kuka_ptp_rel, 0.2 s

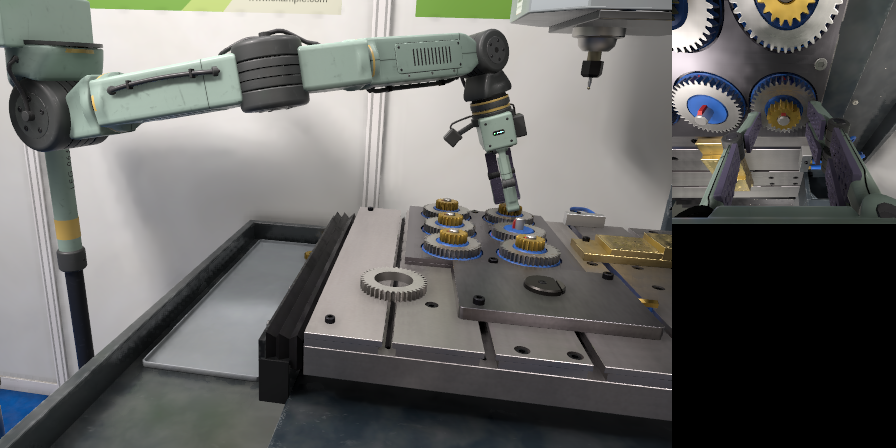R joints 14 102 -91 55 -91 82 -138, 945 163 904, 31 1 -95, -1 100 1, 52. Torso joints 605. Base. Camera 775 -747 1111, -14 95 -29, 99 16 4

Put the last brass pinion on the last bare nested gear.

PTP_REL {A1 0.84, A2 1.58, A3 0.85, A4 4.15, A5 1.05, A6 1.84, A7 3.33}
